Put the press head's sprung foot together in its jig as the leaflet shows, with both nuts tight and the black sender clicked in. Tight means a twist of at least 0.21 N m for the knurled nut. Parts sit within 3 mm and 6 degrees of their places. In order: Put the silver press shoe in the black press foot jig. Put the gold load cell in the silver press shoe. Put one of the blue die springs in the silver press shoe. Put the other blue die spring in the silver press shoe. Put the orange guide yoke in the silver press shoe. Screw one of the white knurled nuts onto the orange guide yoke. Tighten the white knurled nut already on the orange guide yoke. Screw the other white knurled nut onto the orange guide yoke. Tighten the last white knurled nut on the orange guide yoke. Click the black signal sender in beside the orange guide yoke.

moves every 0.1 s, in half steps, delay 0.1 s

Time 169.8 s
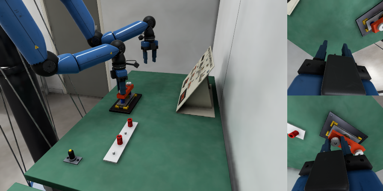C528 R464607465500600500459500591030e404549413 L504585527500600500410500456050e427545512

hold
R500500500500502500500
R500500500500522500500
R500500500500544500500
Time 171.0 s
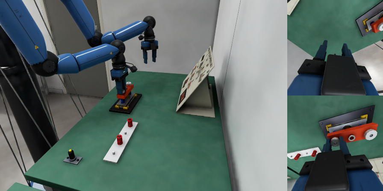C528 R464607465500600499540500592029e404549413 L504586527500600500410500456050e427545512

R498500499500552500500
R498500499500552500500
R498500499500552500500
R500500500500554500500
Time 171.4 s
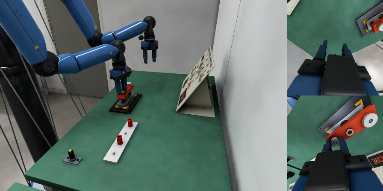C528 R464607465500600499573500569029e404549413 L504586527500600500410500456050e427545512

R498500499500554500500
R498500499500552500500
R498500499500552500500
R498500499500548500500
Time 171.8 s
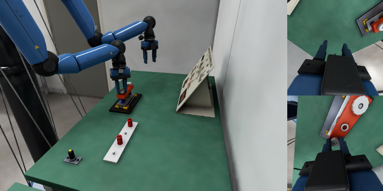C528 R464607465500600499592500539029e404549413 L504586527500600500410500456050e427545512

R498500499500530500500
hold
hold
R498500499501522498500
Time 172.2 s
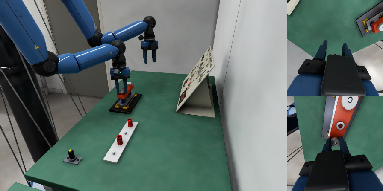C528 R464607465500600500599500516029e404549413 L504586527500600500410500456050e427545512

R498500499501544498500
R498500499500550500500
R498500499500552500500
R498500499500554500500
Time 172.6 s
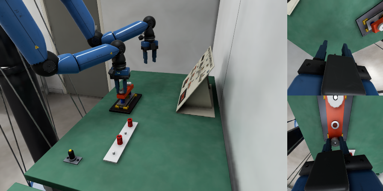C528 R464607465500600500599500484029e404549413 L504586527500600500410500456050e427545512

R498500499500554500500
R498500499500552500500
R498500499500552500500
R498500499500554500500
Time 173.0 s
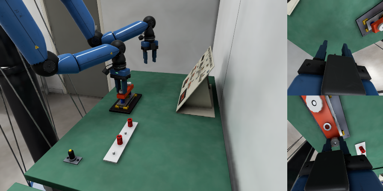C528 R464607465500600500587500451029e404549413 L504586527500600500410500456050e427545512

R497500501500554500500
R497498501500552500500
R497500501500552500500
R499500502500554500500
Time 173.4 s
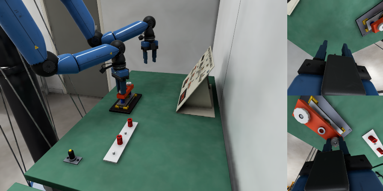C528 R464607465500600500557500418027e404549413 L504586527500600500410500456050e427545512

R499500502500556500500
R499500502500556500500
R499500502500556500500
R499500502500558500500
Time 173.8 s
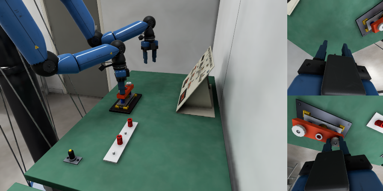C528 R464607465500600500521500402029e404549413 L504585527500600500410500456050e427545512

R499498502500554500500
R499498502502534501500
hold
hold
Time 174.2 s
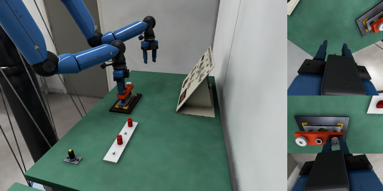C528 R464607465500600500491500400029e404549413 L504585527500600500410500456050e427545512

R499498502501516498500
R499498502501530498500
R499498502500534500500
R499498502500536500500
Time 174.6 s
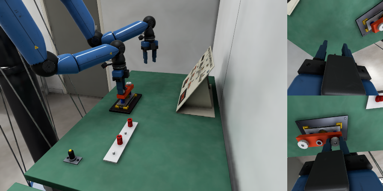C528 R464607465500600500477500403029e403549413 L504585527500600500410500456050e427545512

R499498502500536500500
R497498501500534500500
R497498501500532500500
R500498500500536500500
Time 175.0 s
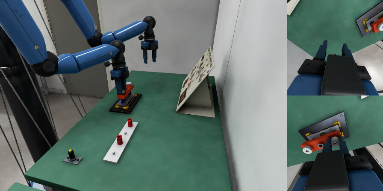C528 R464607465500600500453500412028e403549413 L504585527500600500410500456050e427545512

R500498500500538500500
R501498498500538500500
R501498498500536500500
R499498497500534500500
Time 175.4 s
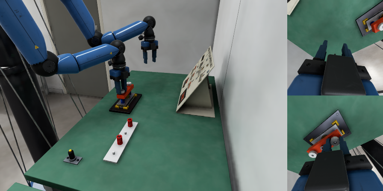C528 R464607465500600500434500425029e404549413 L504585527500600500410500456050e427545512

R498500499500522500500
hold
hold
R499500497500502500515
R499500497500502500513
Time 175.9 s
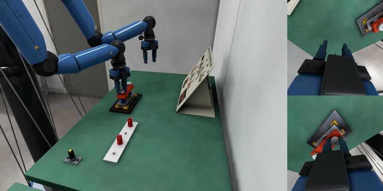C528 R464607465500600500423500436029e404549413 L504585527500600500410500456050e427545512

hold
hold
R500496500500500500500
R500480500500494500500
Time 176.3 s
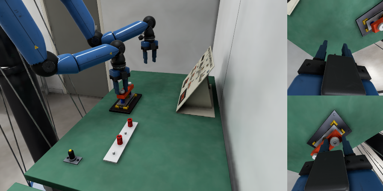C528 R464607465500600500423500437042e403549413 L504585527500600500410500456050e427545512

R499464497500488500500
R494456484500478500500
R487456473500470500500
R483472463500466500500
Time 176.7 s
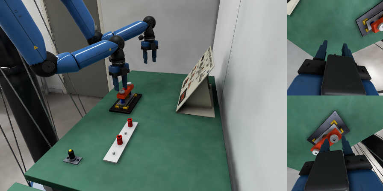C528 R463601464500600500427500431042e403549412 L504586527500600500410500456050e427545512

R480490455499466502500
R478498450499466502500
R477500447498466499500
R479502446498464499500
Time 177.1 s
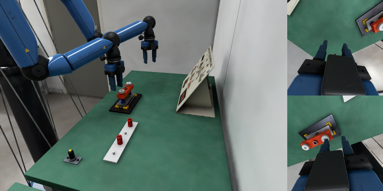C528 R459596454499600500450500413042e397551406 L504585527500600500410500456050e427545512

R479502446500464500500
R479502446500466500500
R477500445500466500500
R475500446500466500500
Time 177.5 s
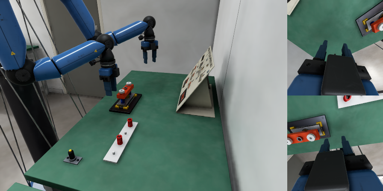C528 R454596442500600500476500403042e388552399 L504585527500600500410500456050e427545512

R475500446498466499500
R477502445498464499500
R477504445499464502500
R477504447499466502500
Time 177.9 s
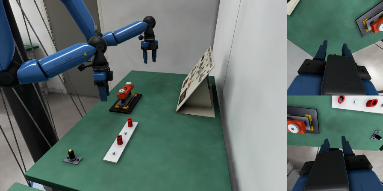C528 R449597429500600500503500400042e378551394 L504585527500600500410500456050e427545512

R475502446498466499500
R476502444498464499500
R476502444500464500500
R476502444500466500500
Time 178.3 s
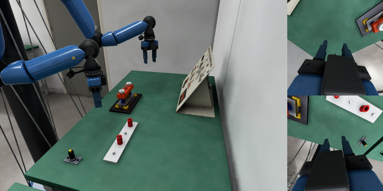C528 R444597417500600500530500405042e369550392 L504585527500600500410500456050e427545512

R478502443498466499500
R476500442498464499500
R474500442498464499500
R476502442498466499500
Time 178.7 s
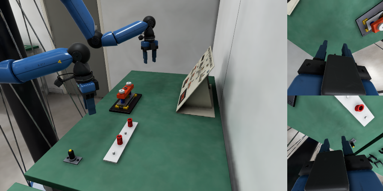C528 R439598404500600501554501416042e360547395 L504585527500600500410500456050e427545512

R478504443497466501500
R478506443497464501500
R480506444500464500500
R477508445500466500500
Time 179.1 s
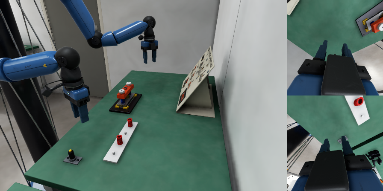C528 R434598392500600500575500434042e355546403 L504585527500600500410500456050e427545512

R476510449498466499500
R482508464497476501500
R494504484
R500502496
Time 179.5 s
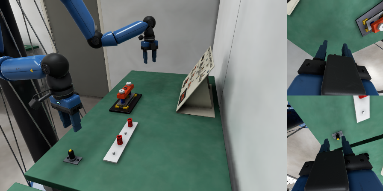C528 R429600381500600500588500453042e355545411 L504585527500600500410500456050e427545512

hold
hold
hold
R506500502500498500500 L498498504 B500500498
R513500505500496500500 L497498512500498500500 B498500494
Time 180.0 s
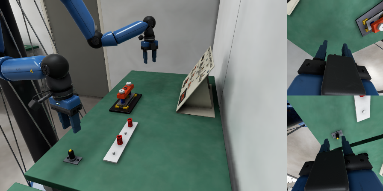C528 R429601381499600500588500453042e355545411 L504585527500600500410500456050e427545512

R518498508500496500500 L496500520500496500500 B496500490
R522498509501494498500 L496500524500494500500 B495500487
R525500513501494498500 L494498530500492500500 B494500484
R531500515500494500500 L493498532500492500500 B493501481
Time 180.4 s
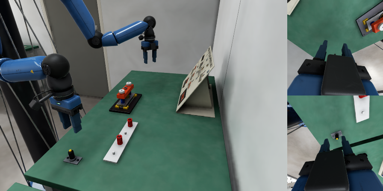C528 R430600381500600500589500454042e355546409 L504585528500600500410500456050e428545512

R532500516500492500500 L492500534500492500500 B492501480
R534498516500492500500 L494500536500494500500 B492500480
R532498516500492500500 L494500534500494500500 B493500481
R530500512500494500500 L495500528502492501500 B494500482
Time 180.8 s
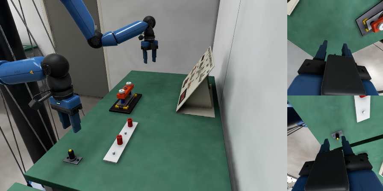C528 R429600381500600499589500454042e353548405 L504585528500600499410500456050e428545511

R524500510502494501500 L496500524502494501500 B495500485
R518500508 L498500521500496500500 B496500488
R513500505501498498500 L498500514 B497500492
R507498503 L500500506500498500500
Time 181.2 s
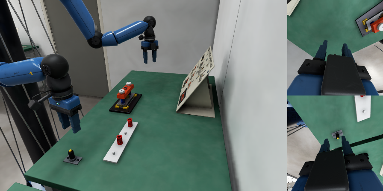C528 R429601381499600500588501453042e353549404 L504585527500600500410500456050e428545511

hold
R500500500
hold
hold
